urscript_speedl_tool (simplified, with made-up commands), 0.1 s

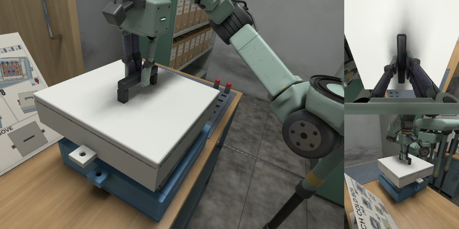R -43 198 399, -1 100 0, -87 -1 49, 17. Base. Camera 1260, 8 58 81, 99 -13 0

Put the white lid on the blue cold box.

speedl(in_tool([-0.056, -0.005, 0.122, 0.00, -0.01, -0.06]), a=5)
rq_move(239)
set_base([0.000, 0.000, 0.00])
